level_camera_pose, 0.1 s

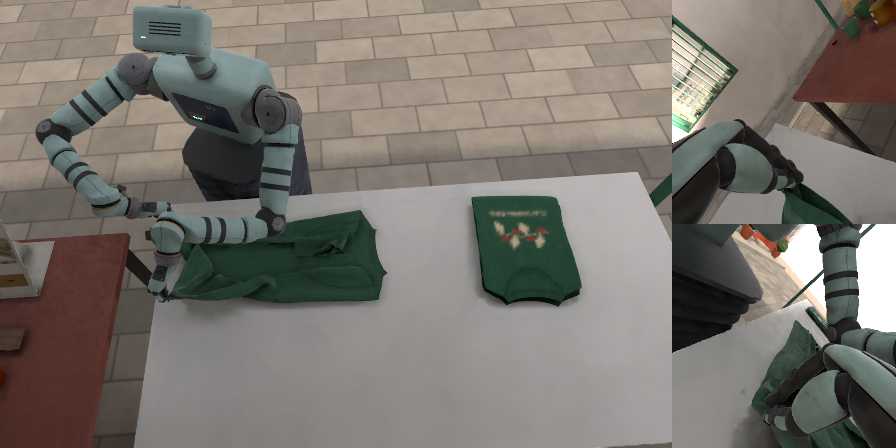R -549 1188 707, 19 98 3, 97 -20 13, 0, tips 11 28 104, 18 38 104, 3 39 104. L -499 1134 436, -4 99 -15, 30 16 94, 0, tips 11 -40 104, 18 -38 104, 3 -38 106. Base. Camera 1284, -3 87 50, 100 4 0
R363797427519598503597480513000t500500500i500500500m500500500 L375783359496599485530516594000t500500500i500500500m500500500 B500500500

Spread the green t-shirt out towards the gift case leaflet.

R361802426522597503597478513000t503521492i498488493m501495497 L374786357496599484523517596000t504478490i497515492m502508495
